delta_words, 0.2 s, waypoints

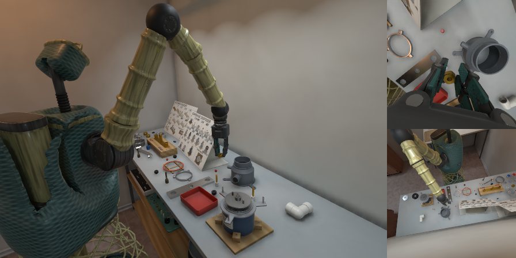R 110 491 1059, 0 100 1, 92 0 -40, 27. Base. Camera 667, -2 32 95, 100 7 0

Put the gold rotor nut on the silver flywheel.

R right 22 up 6 near 49 cw 8 close 15 B500500500
